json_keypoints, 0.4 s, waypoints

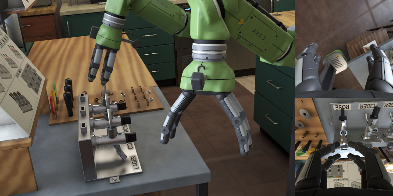R 601 -59 179, 39 3 -92, 0 100 3, 19, tips 19 -17 147, 18 18 147, -18 17 147, -18 -17 147. L 422 360 168, 11 16 -98, 84 -54 0, 126, tips 18 74 147, 18 -74 147, -18 -74 147, -18 74 147. Base. Camera 607 924 501, -13 -92 -38, -98 17 -7
{"right": {"points": [554.3, -62.1, 289.8, 600.6, -78.4, 178.6, 600.6, -39.4, 179.7], "thumb": [18.6, -17.1, 146.6], "index": [18.4, 18.0, 146.6], "middle": [-18.4, 17.3, 146.9], "ring": [-18.4, -17.2, 146.8]}, "left": {"points": [409.4, 340.5, 286.1, 483.7, 320.5, 168.5, 360.9, 399.7, 168.2], "thumb": [18.4, 74.0, 146.6], "index": [18.4, -74.1, 146.5], "middle": [-18.4, -74.1, 146.5], "ring": [-18.4, 74.1, 146.5]}, "base": [0.0, 0.0, 0.000]}

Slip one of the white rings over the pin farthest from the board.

{"right": {"points": [554.7, -61.4, 291.2, 600.7, -80.5, 179.8, 600.8, -36.2, 181.1], "thumb": [18.6, -22.1, 147.6], "index": [18.4, 22.1, 147.6], "middle": [-18.4, 21.5, 147.9], "ring": [-18.4, -21.7, 147.8]}, "left": {"points": [409.3, 340.6, 286.0, 483.7, 320.6, 168.4, 360.9, 399.8, 168.1]}, "base": [0.1, 0.1, 0.000]}
